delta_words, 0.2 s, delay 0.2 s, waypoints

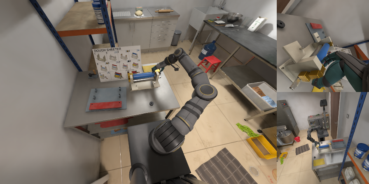R 160 539 591, -7 95 30, -99 -3 -12, 53, tips 12 8 105, 18 76 105, 4 71 105. Base. Head -11 55. Camera 704, 0 82 57, 100 0 0

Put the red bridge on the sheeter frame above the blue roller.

R left 16 up 39 near 4 tipaway 0 close 2t500500500i500495500m500500500 B500500500 E499499
